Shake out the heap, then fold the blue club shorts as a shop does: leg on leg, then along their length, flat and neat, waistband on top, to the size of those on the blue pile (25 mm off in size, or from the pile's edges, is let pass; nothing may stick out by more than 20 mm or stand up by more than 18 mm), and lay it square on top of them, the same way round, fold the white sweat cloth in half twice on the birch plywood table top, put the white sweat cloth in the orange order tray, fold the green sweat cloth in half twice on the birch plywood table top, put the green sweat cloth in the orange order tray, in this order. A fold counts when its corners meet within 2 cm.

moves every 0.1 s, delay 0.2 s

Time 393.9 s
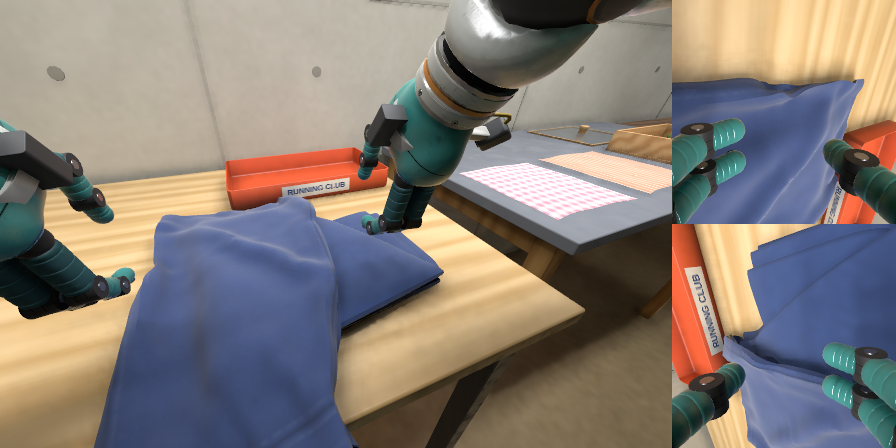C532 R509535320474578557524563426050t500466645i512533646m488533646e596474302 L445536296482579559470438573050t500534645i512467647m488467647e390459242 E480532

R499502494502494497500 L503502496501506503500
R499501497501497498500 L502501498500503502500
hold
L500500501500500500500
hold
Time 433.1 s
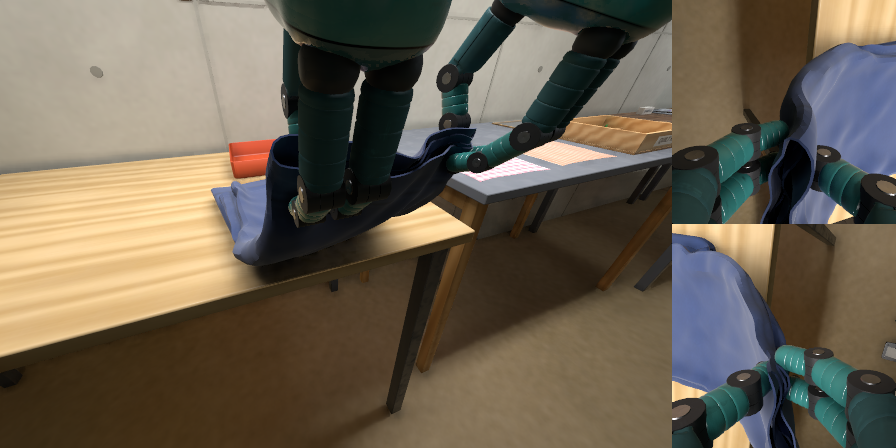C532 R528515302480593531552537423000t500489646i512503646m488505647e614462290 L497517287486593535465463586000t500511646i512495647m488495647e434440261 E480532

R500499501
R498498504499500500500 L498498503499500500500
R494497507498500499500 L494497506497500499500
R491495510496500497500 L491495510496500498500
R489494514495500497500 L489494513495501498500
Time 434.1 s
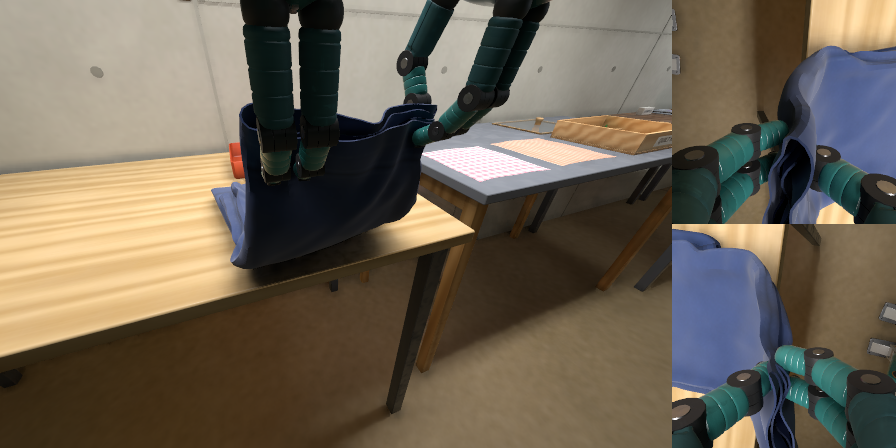C532 R523510315487597519555523420000t500489646i512503646m488505647e605463302 L493513298491597522464476590000t500511646i512495647m488495647e429442261 E480532

R489492516494501495500 L490492514493500497500
R491494512495501497500 L492494511494500498500
R493495509496500498500 L495496508496500499500
L498497504498500499500
hold
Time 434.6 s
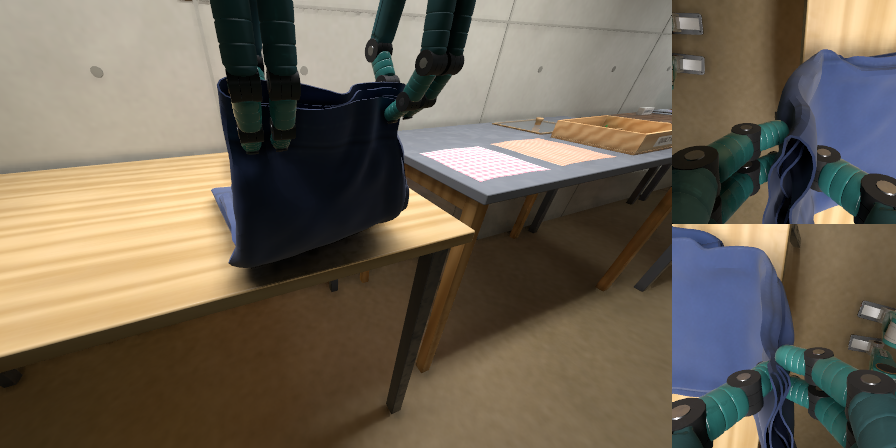C532 R516507318494599509555511417000t500489646i512503646m488505647e592463303 L486510302496599510464489593000t500511646i512495647m488495647e424444259 E480532

hold
L500500500
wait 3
B501500500
B508501500
B520503500
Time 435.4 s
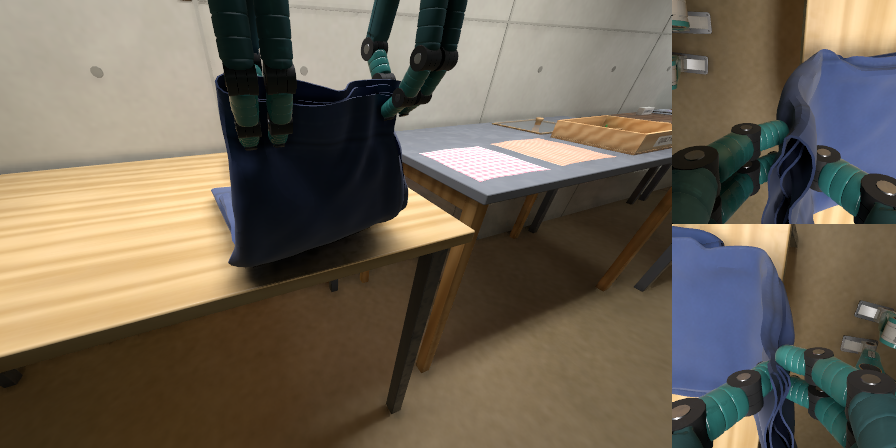C532 R515507319494599509555511417000t500489646i512503646m488505647e591463303 L485510302496599510464489593000t500511646i512495647m488495647e423444259 E480532

B534505500
B545506500
L498502503499500500500 B554507500
B559508500
B561509500
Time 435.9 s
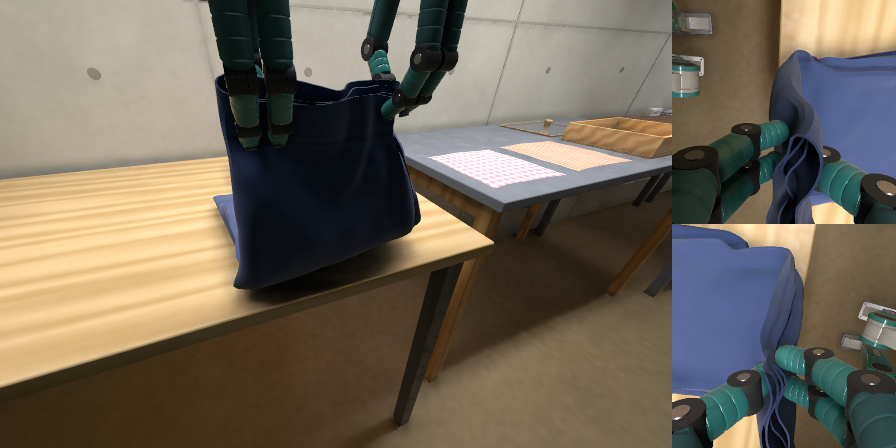C532 R508506325494599509554511417000t500489646i512503646m488505647e583462312 L478509309496599510464489593000t500511646i512495647m488495647e414443269 E480532

B560509500
B556508500
B548507499
B539505499
B527504500
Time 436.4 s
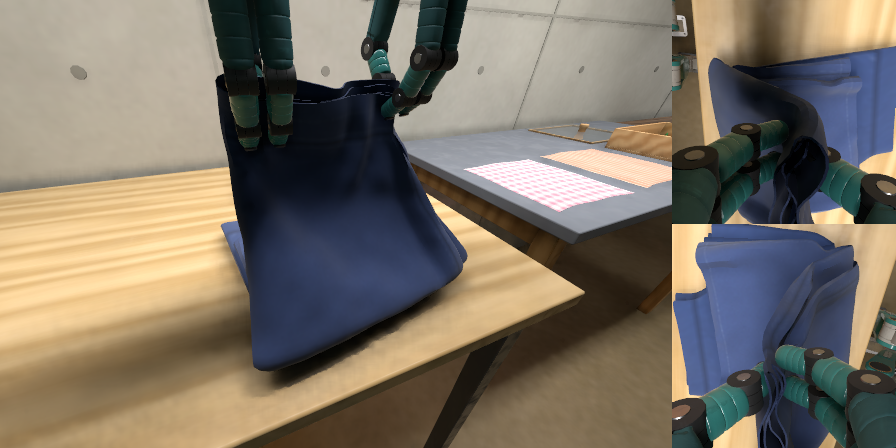C532 R511507326494599508556510418000t500489646i512503646m488505647e587463313 L481510309496599509463490592000t500511646i512495647m488495647e419444267 E480532

B513502500
hold
hold
hold
hold
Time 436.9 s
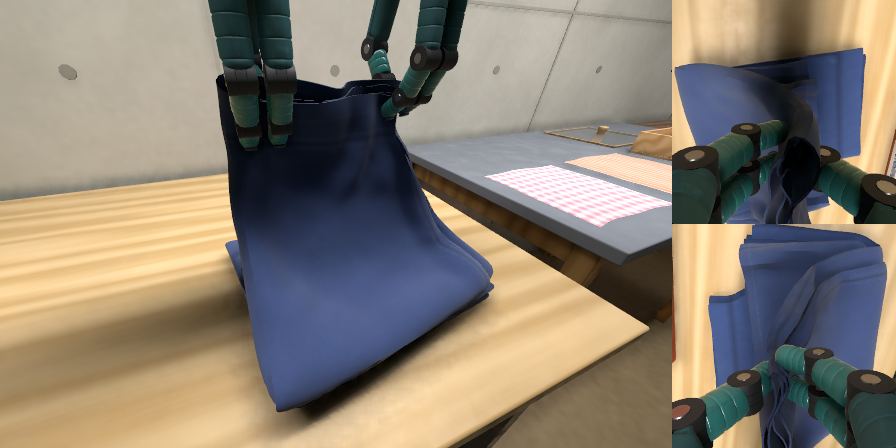C532 R516507320494599509554510416000t500489646i512503646m488505647e592463304 L486510304496599510465490593000t500511646i512495647m488495647e423444261 E480532

hold
hold
hold
hold
hold
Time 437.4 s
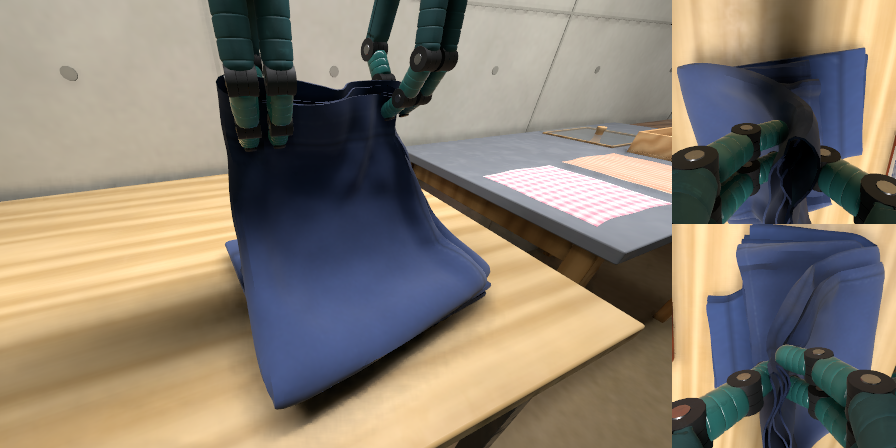C532 R515507321494599509554511416000t500489646i512503646m488505647e591463304 L485510305496599510465490593000t500511646i512495647m488495647e423444262 E480532

hold
hold
hold
R500499500 L500499500
R500498500 L500498500
R500498500e500502504 L500498500e497501504
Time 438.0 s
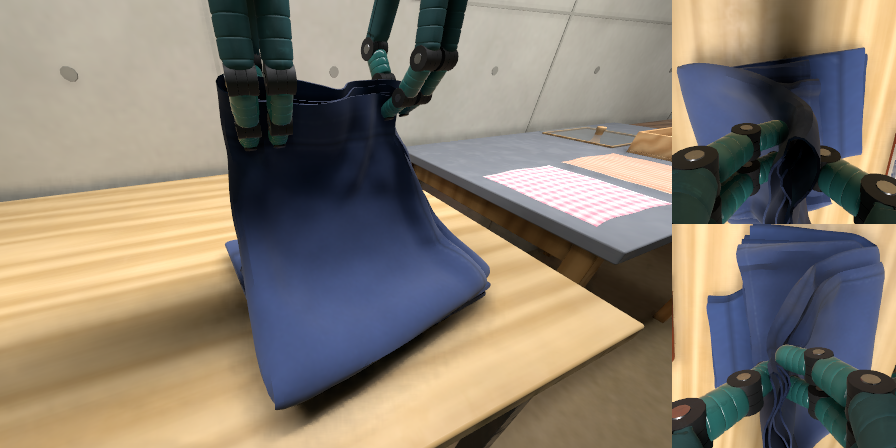C532 R515507321494599509554511416000t500489646i512503646m488505647e591463305 L485510305496599510465490593000t500511646i512495647m488495647e423444262 E480532

R500498500e500506508 L500498500e495505507
R500500499500500500500e499510511 Le493509511
Re499509511 Le494508510
Re498513512 Le494512511
Re497514512 Le495513510
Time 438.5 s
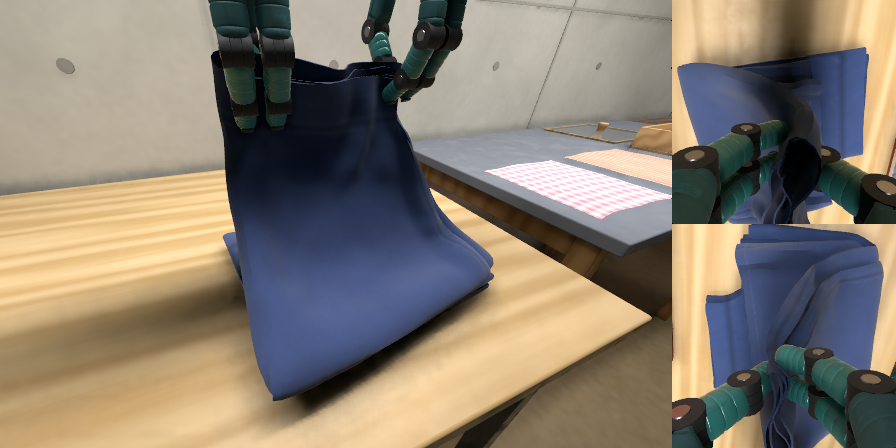C532 R515505322494599509554511417000t500489646i512503646m488505647e591465310 L485508306497599509465490593000t500511646i512495647m488495647e420446267 E480532

Re495515512 L500498500e496514510
R500498501e495515510 Le497514508
Re494515509 L500499500e498514507
R500499500e495512507 Le499512505
Re495512506 L500502499e500512505
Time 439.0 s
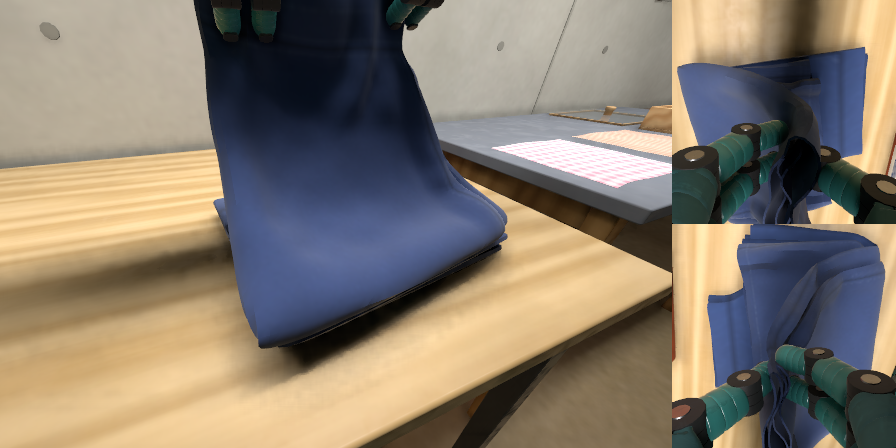C532 R518493323494599509553511416000t500489646i512503646m488505647e591461315 L487496307497599510466489593000t500511646i512495647m488495647e420442274 E480532

R500500500e496508504 Le500508503
Re497506503 L500502500e500506502
Le501502501
hold
hold
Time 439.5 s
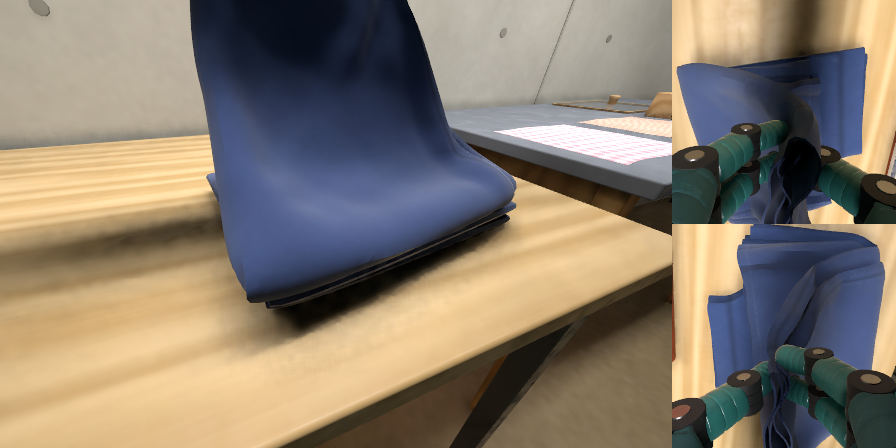C533 R515480320494599509554511416000t500489646i512503646m488505647e587452316 L485483304496599510465490593000t500511646i512495647m488495647e418433272 E480532

hold
hold
hold
hold
R498502503498500499500 L498502503499500499500
R495504507497500498500e494497502 L496504506497500499500
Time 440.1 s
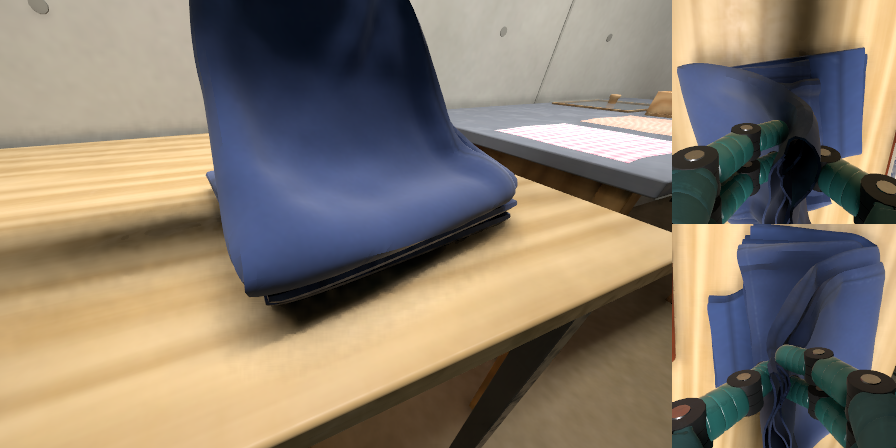C533 R515479321494599509554511416000t500489646i512503646m488505647e587451316 L485482304496599510465490593000t500511646i512495647m488495647e418432272 E480532

R492507511496500497500e493493502 L493507510495500498500
R491508514496500497500e489494503 L492509511494500498500
R489509515495500497500e488493503 L491509512494500498500
R489510515494500496500e486492503 L491510513494500498500
R489512515494500496500e483495504 L491512513493499497500
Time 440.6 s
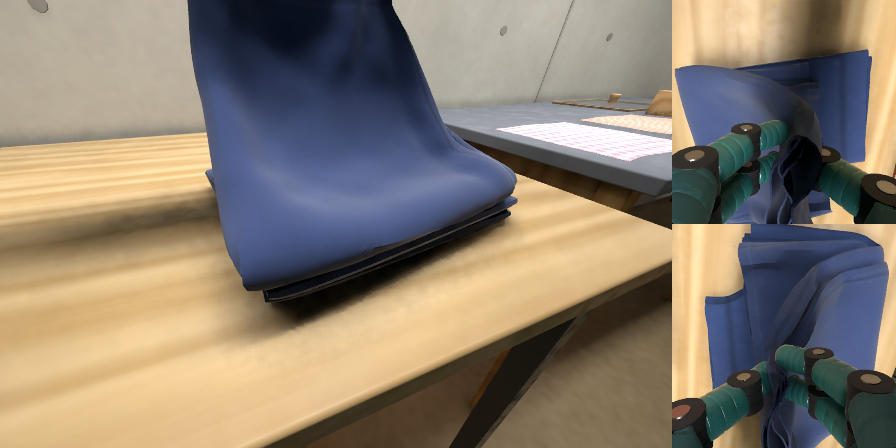C533 R512481326498600503554503416000t500489646i512503646m488505647e582448317 L482484308499600502465498594000t500511646i512495647m488495647e417436273 E480532

R489513514494499496500e482496504 L491513513493499497500
R490514513495499496500e484496503 L492514512494500498500
R491513512495500497500e485494502 L492513511495500498500
R492515512495500497500e485496502 L492515510495500498500
R492516512496500497500e483500503 L492516510495500498500
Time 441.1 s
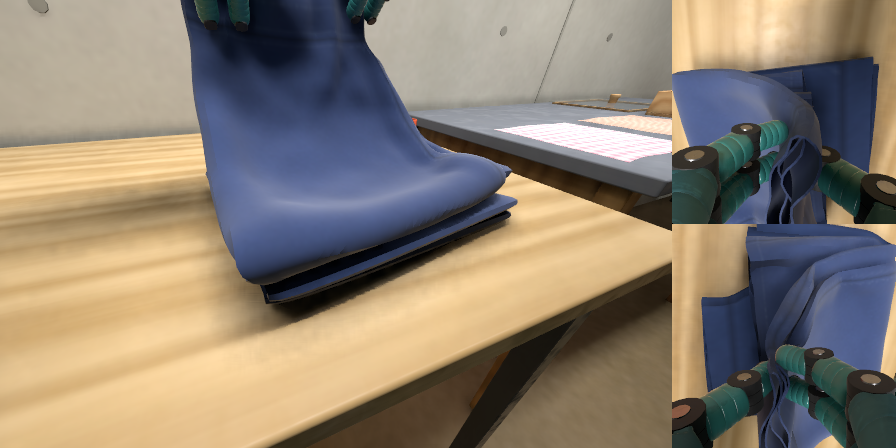C533 R506489333506599491555489417000t500489646i512503646m488505647e573445319 L478491315504599490464511593000t500511646i512495647m488495647e417443275 E480532

R492517512496500497500e482507504 L493516510495500498500
R492517511495500497500e481509504 L493516510495500498500
R493518510495500497500e481506503 L493516510495500498500
R493518510495500497500e481504502 L493517509495500498500
R493518510496500497500e479504502 L494516509495500498500
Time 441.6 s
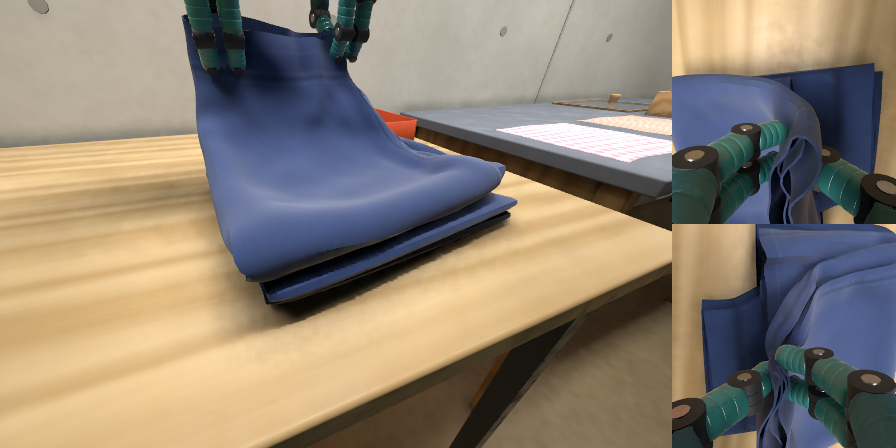C533 R502498339512597481553478418000t500489646i512503646m488505647e563448321 L474500320508598480465522591000t500511646i512495647m488495647e419450277 E480532

R494519509496500497500 L494518508495500498500
R494519509496500497500 L495517508495500498500
R495520508496500497500 L496517508495500498500
R495518507496500497500 L497516507496500499500
R496515506497500498500 L497514505497500499500
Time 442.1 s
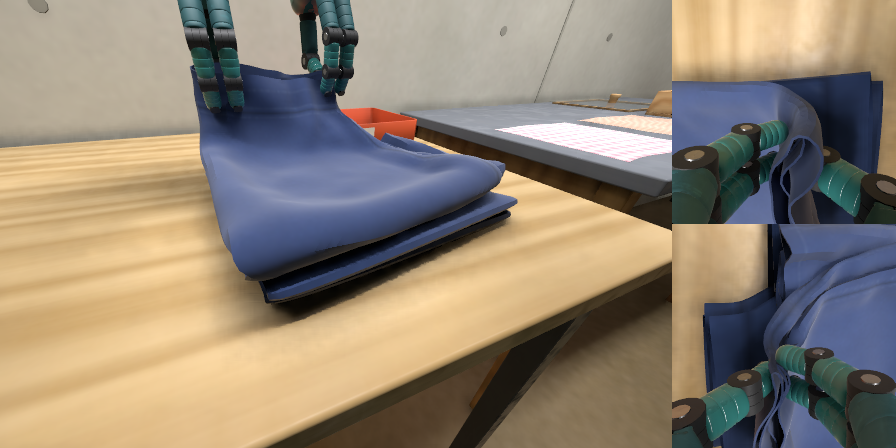C533 R499508344518595473552468421000t500489645i512503646m488505647e552452322 L471509325512595470466532588000t500511646i512495647m488495647e424457280 E480532

R497512504498500498500 L497511503498500499500
R499508502 L498507502
R499504501 L499503501499500500500
hold
hold
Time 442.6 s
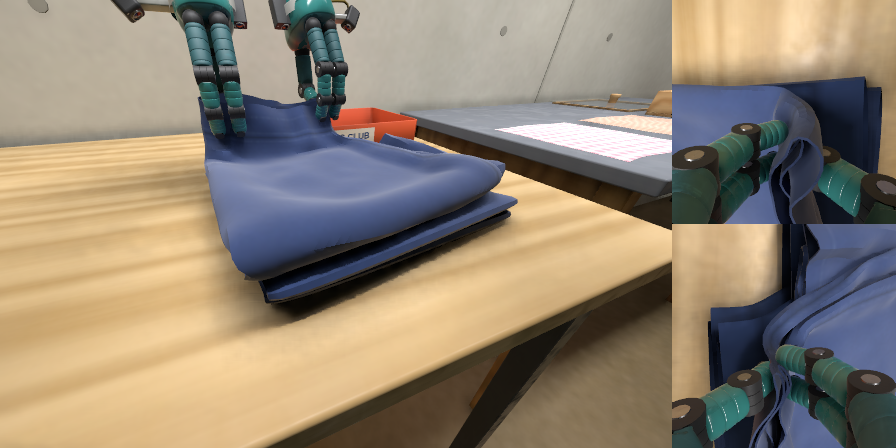C533 R498514346521593469551462422000t500490645i512503647m488505647e546456322 L470515327513593466467537587000t500511646i512495647m488495647e427460281 E480532

hold
R500501501499500500500 L500501501
R500503502 L499503502
R499505502 L499504502499500500500
R499506502499500499500 L499505502
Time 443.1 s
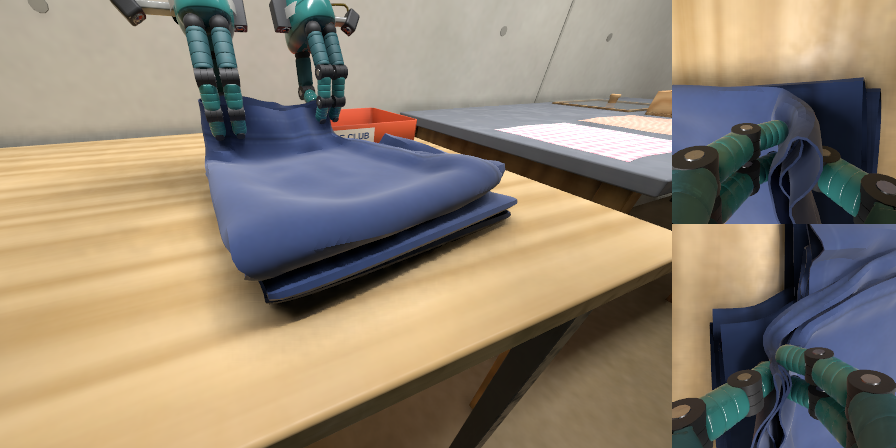C533 R497515347521592468551462423000t500490645i512503647m488505647e546457322 L469516327513593465467538587000t500511646i512495647m488495647e428461281 E480532

R499506502 L500505502499500499500
R499505502 L499505503
R499505502499500500500 L499504503499500500500
R500505502 L499505502499500500500
R500505503499500499500 L500505502
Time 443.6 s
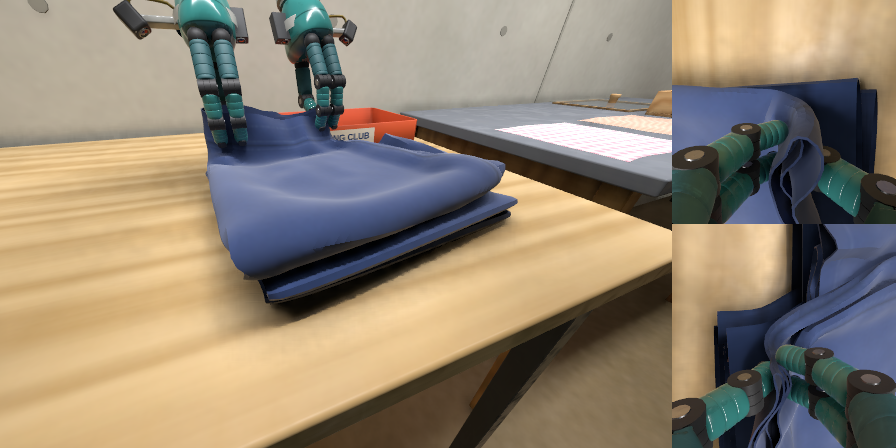C533 R497518348521592466550460423000t500490645i512503647m488505647e543459321 L469518328514592463467539586000t500511646i512495647m488495647e430462282 E480532

R499505503 L499504502499500500500
hold
L500501500
hold
hold
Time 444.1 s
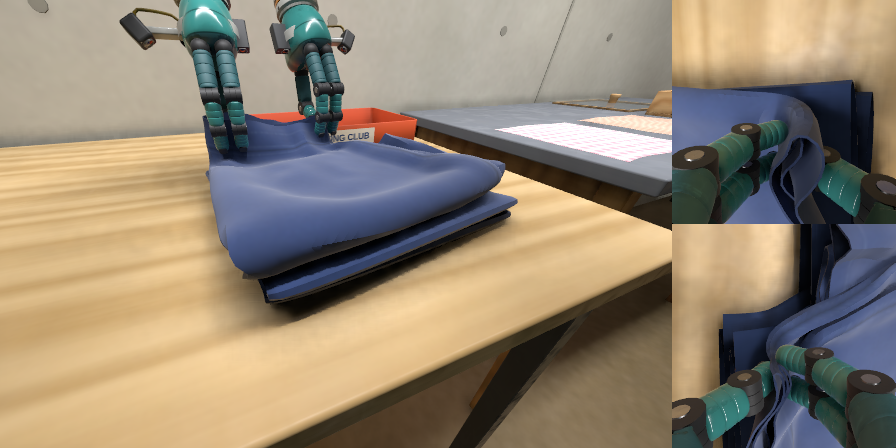C533 R497519349522591466550459424000t500490645i512503647m488505647e541460321 L469520329514591462467541585000t500511646i512495647m488495647e433463282 E480532

Ri500477486
Rt500521488i500487492m500485491 Lt500492495i500505496m500504496
Rt500497497i500511499m500509498 Lt500510499i500486499m500486499
Rt500477500i500529500m500522499 Lt500524500i500474500m500474500
Rt500472501m500526500 Lt500526500i500471500m500471500
Rt500475501i500525500m500525500 Lt500518500i500480500m500480500
Rt500490500i500512500m500514500 Li500491499
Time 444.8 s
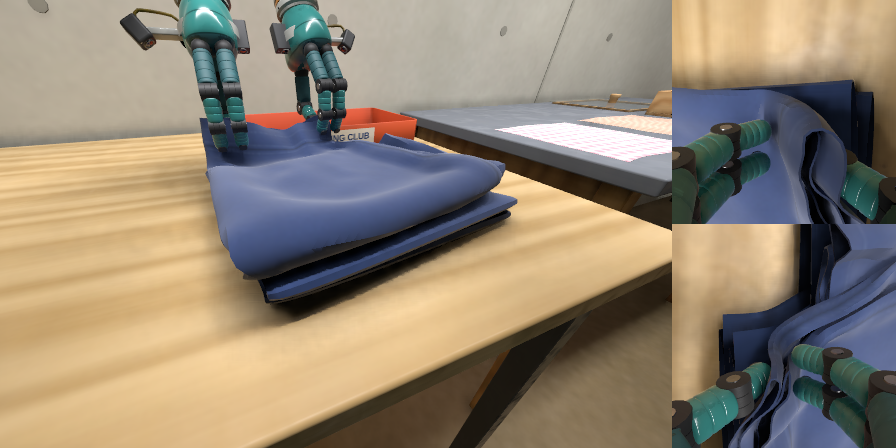C533 R497519349522591466550459424034t500472645i512525647m488523646e541460321 L469520329514591462467541585039t500530646i512473647m488474647e432463282 E480532

Rt500498500i500505500m500505500 Lt500502500m500497500
hold
Lt500499500
Rt500501500
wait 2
R498499503501500501500t500497500i500503500m500504500 L498499503502500500500t500508500i500492500m500492500
R497498506502500502500 L496498506503500501500t500511500i500488500m500489500
R496497507503500502500m500503500 L495498507503500501500t500510500i500490500m500490500
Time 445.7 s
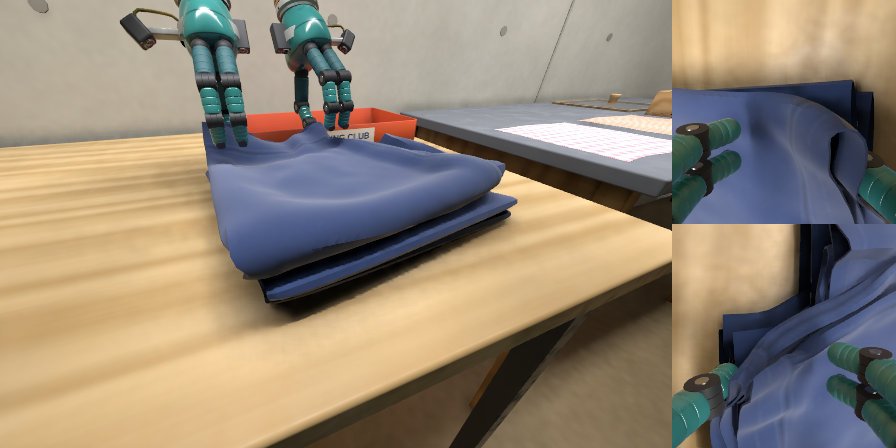C533 R497519349522591466550459423056t500463645i512536647m488535646e540460321 L469520329514592462467540585056t500537645i512464646m488464647e432463282 E480532

R496498507504500502500 L496498507504500501500
R495498507504500502500 L496498507504499501500
R496498506503501502500 L496498507503499501500
R497498504 L497499504502500501500
hold
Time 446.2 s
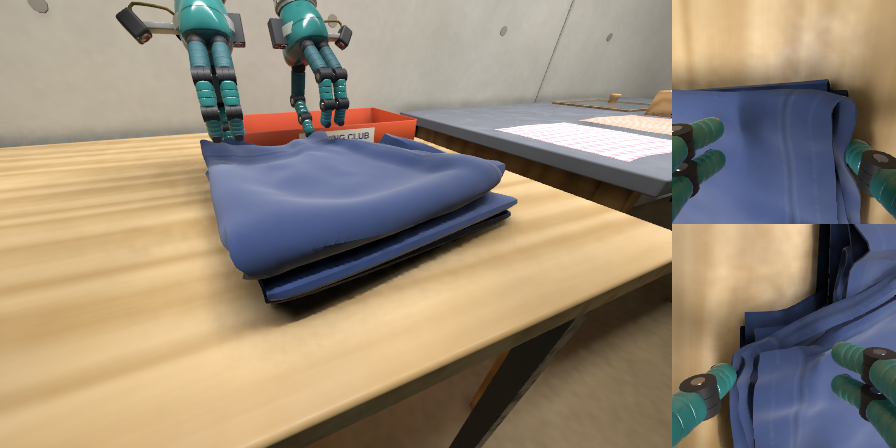C533 R494518353519594471551466421061t500460645i512538647m488539646e540459321 L466519333513594468466534588077t500548646i512454646m488454647e432462282 E480532

R500500500
hold
hold
hold
R500494501503499502500 L500494501502500500500
R499487502505499503500 L499488501504500501500
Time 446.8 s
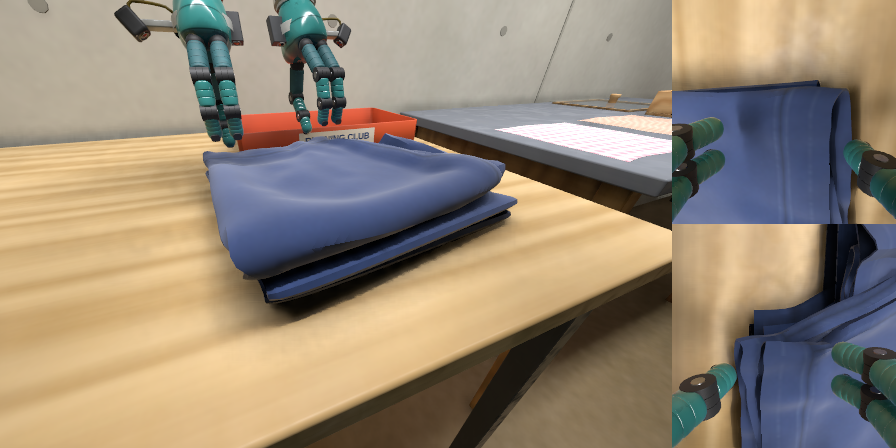C533 R494518354518594472551467421061t500460645i512538647m488539646e539459320 L466518334512595470466533588077t500548646i512454646m488453647e432462282 E480532

R500480501506500504500 L499482500506500503500e488484497
R501478499507500504500 L499480499507500503500e486481497
R504476499507500504500 L500477498506500503500
R507476497505500504500 L501477495505500502500
R511475495504500504500 L502475492506500502500
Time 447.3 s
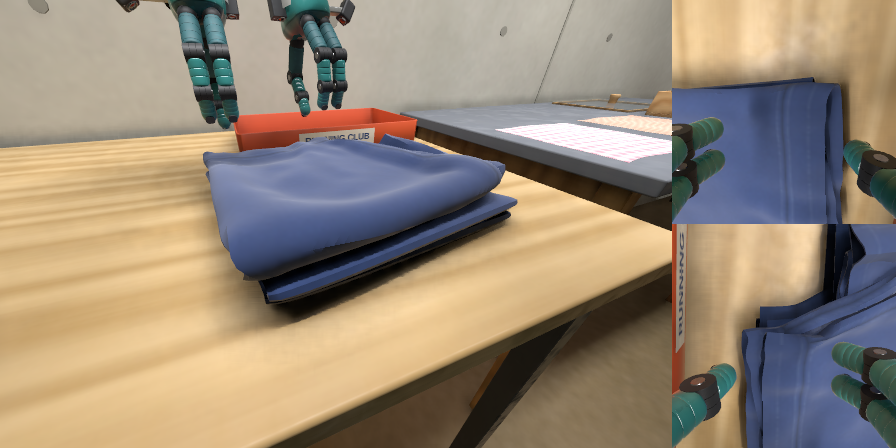C533 R494509354512598482553479418061t500460645i512538647m488539646e549452322 L465511334508597479465523591077t500548646i512454646m488453647e425454280 E480532

R514476493504500503500 L502477488506500502500
R518478491505500503500 L504477485505500502500
R522479489505500503500 L505478483505500502500
R526480488504500503500 L506479480505500502500
R528482486504500503500 L507480478505501502500e486483489
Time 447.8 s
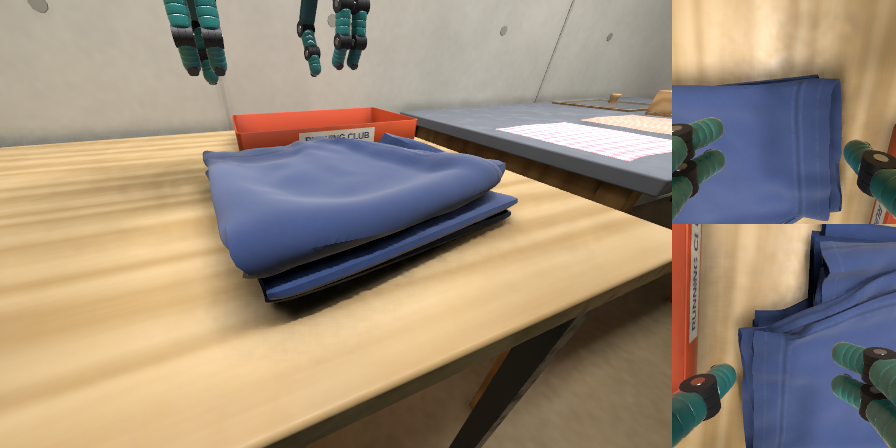C533 R501496351506600492554490417061t500460645i512538647m488539646e566444320 L467497328504599489464511593077t500548646i512454646m488453647e417446276 E480532

R528485485504500503500 L507483477504500502500e489483490
R526488486503500502500 L506486478503500502500
R521492489502500501500 L505490482503500501500
R516495492501500501500 L504494488
R509497496 L502496494501500500500
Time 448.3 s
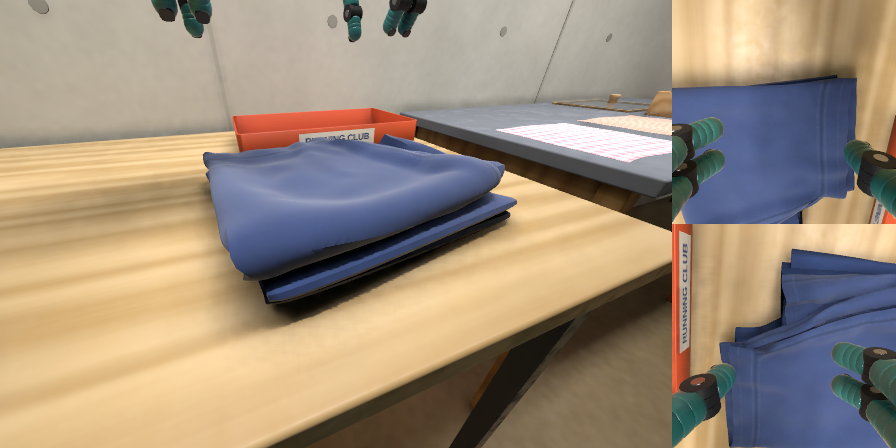C533 R516488343501600500555500416061t500460645i512538647m488539646e585440315 L470488317500600499464501593077t500548646i512454646m488453647e411439271 E480532

hold
L500500500
hold
R500501499t500504500i500496500m500496500
R503502492501501500500t500512500i500488500m500488500
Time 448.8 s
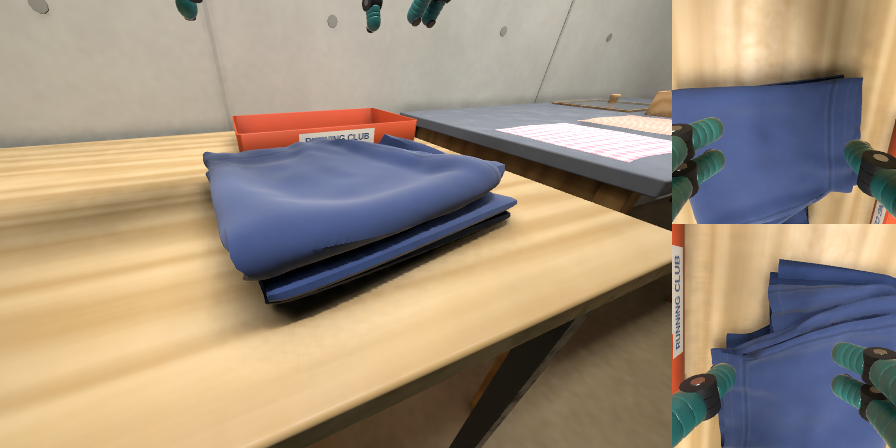C533 R519487342500600500555500416061t500460645i512538647m488539646e587440313 L471487314500600500464500593077t500548646i512454646m488453647e410438271 E480532

R508504485501501501500t500512500i500488500m500488500
R512507477502501502500t500512500i500488500m500488500
R515511471502502502500t500503499i500497499m500498499
R515514470502502501500t500513496i500490497m500490497
R515517472502502501500t500504500i500495500m500495500e524499485
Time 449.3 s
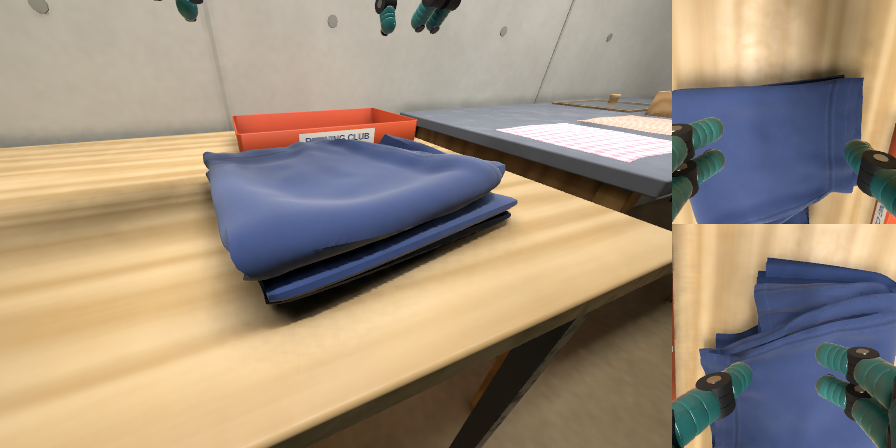C533 R523490334498600503553504415035t500474645i512525647m488526647e596440309 L471487314500600500464500593077t500548646i512454646m488453647e410438271 E480532

R514519474502502502500i500497501m500497501
R513520476502502502500t500499501i500501501m500501501
R511523479t500512496i500491497m500491497
R510525483t500499500i500500501m500500501
R508522488t500505499i500495499m500496499
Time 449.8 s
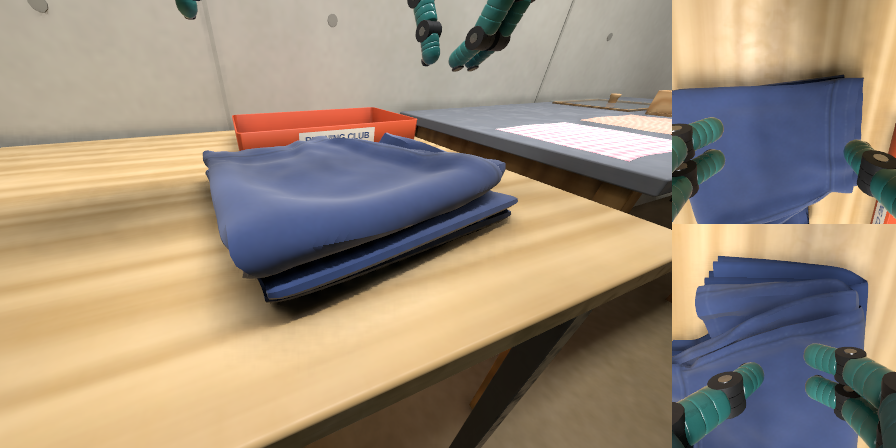C533 R530499320496600508550509414025t500479645i512521646m488521646e607441302 L471487314500600500464500593077t500548646i512454646m488453647e410438271 E480532

R505516492t500494503i500504502m500503502
R502509496t500496502m500502501
hold
hold
hold
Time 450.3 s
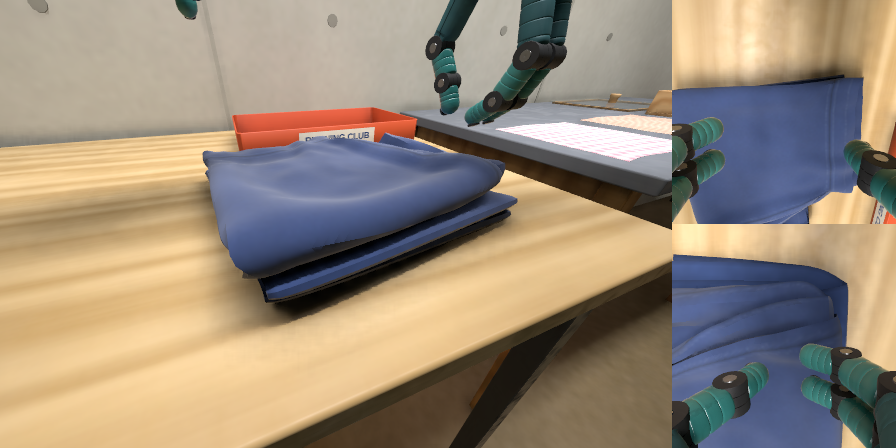C533 R533508315496600508550509414023t500480645i512520647m488519647e609443301 L471487314500600500464500593077t500548646i512454646m488453647e410438271 E480532

R501507501
R502515502
R502518502
R501516502
R501510502
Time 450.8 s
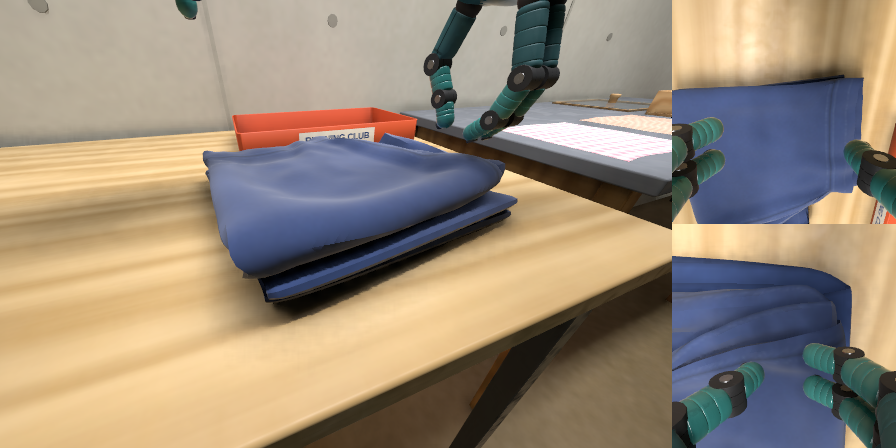C533 R533513315496600507550508414024t500479646i512520647m488520647e609445301 L471487314500600500464500593077t500548646i512454646m488453647e410438271 E480532

hold
hold
hold
R500501500
R500503500
R500505499
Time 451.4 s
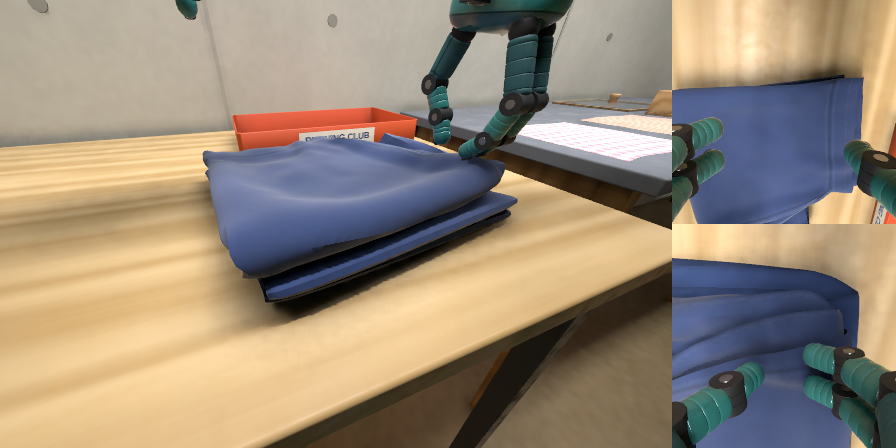C533 R534516316496600508550509414024t500479646i512520647m488520647e609446302 L471487314500600500464500593077t500548646i512454646m488453647e410438271 E480532

R500506499
R500506500500501500500
R500505500
R500505500
R500506500
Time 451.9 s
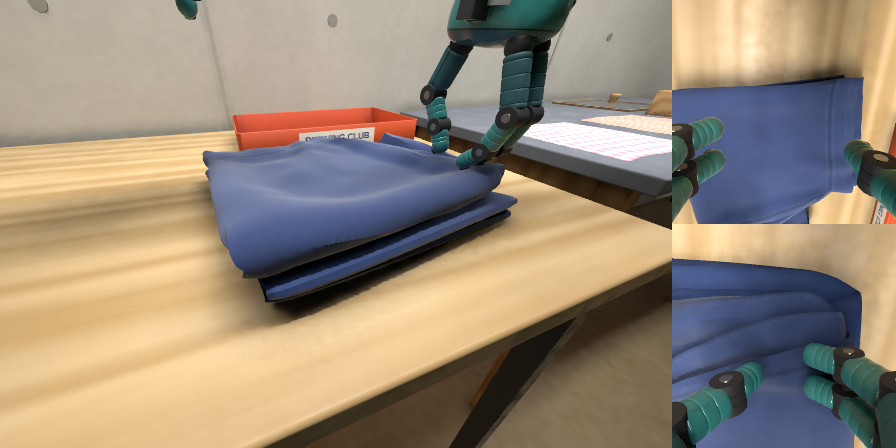C533 R534519316496600508549509413024t500479646i512520647m488520647e609447302 L471487314500600500464500593077t500548646i512454646m488453647e410438271 E480532

R500506500
R500505500
R501505500
R501506500
R500506500i500501500
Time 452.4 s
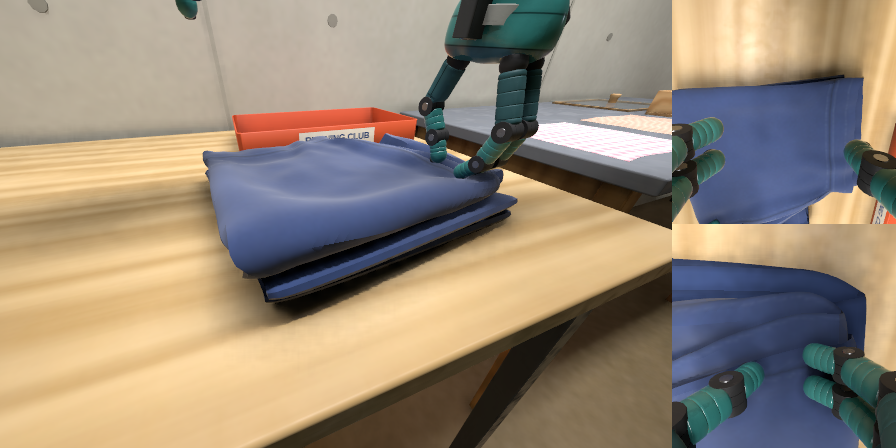C533 R534522316496600508549509413024t500479646i512520647m488520647e609448303 L471487314500600500464500593077t500548646i512454646m488453647e410438271 E480532

R500506500
R500507500i500501500m500501500e498499501
R500508500
R500499501i500502501
Ri500503501m500502501
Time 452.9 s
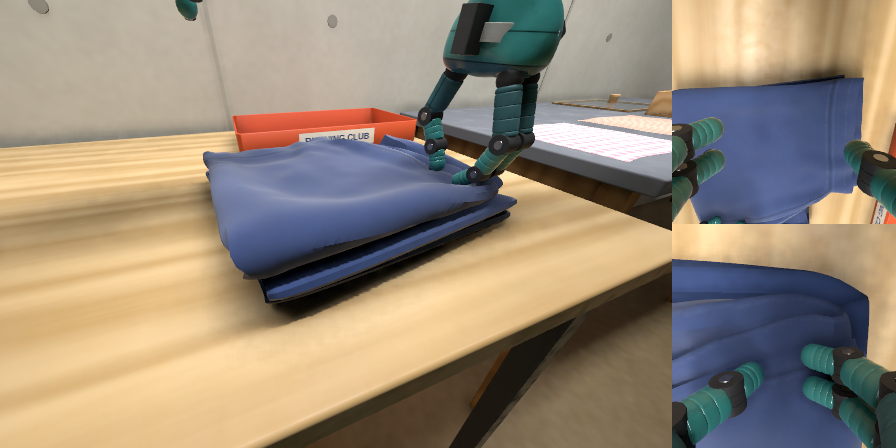C533 R534524316496600508549509413024t500478646i512519646m488519646e608448303 L471487314500600500464500593077t500548646i512454646m488453647e410438271 E480532

hold
Ri500503501
hold
Rm500501501
R500501499
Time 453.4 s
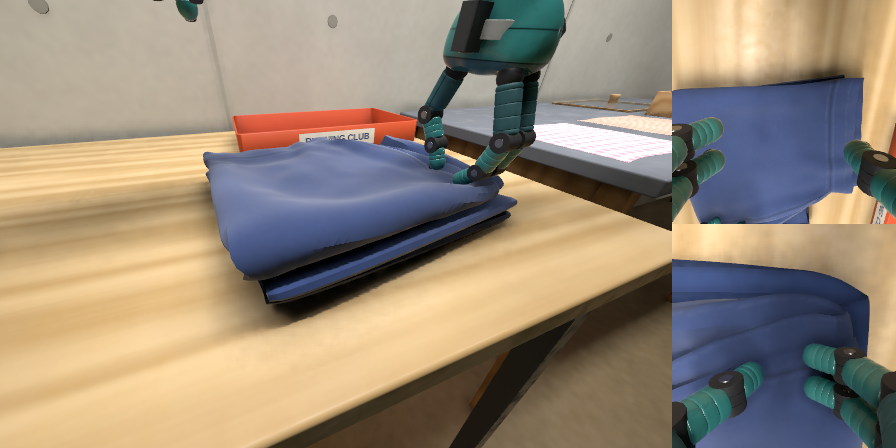C533 R534523316496600508549509413025t500478646i512520646m488521646e609448303 L471487314500600500464500593077t500548646i512454646m488453647e410438271 E480532

R501501498
R502500498
R503500498m500502501
R503500497
R503500497
R502500498500499500500
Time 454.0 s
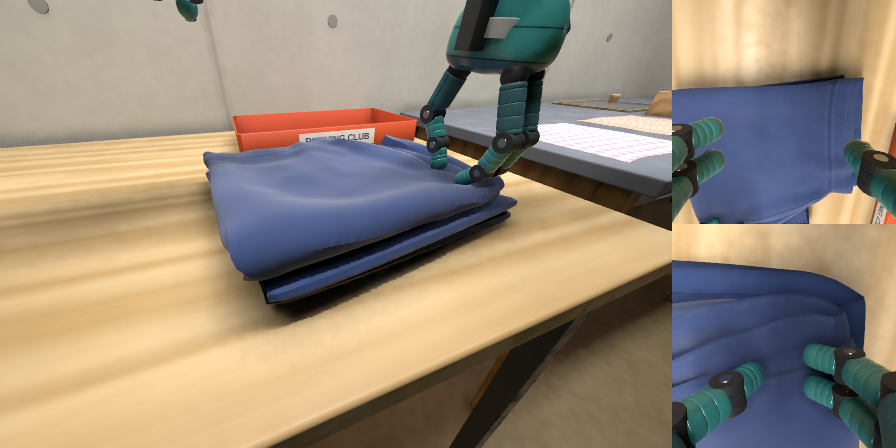C533 R535523315496600508549509413025t500478646i512520646m488520647e610448302 L471487314500600500464500593077t500548646i512454646m488453647e410438271 E480532

R501500499
hold
hold
R501497500
R502493499
R502489499i500502501m500502500
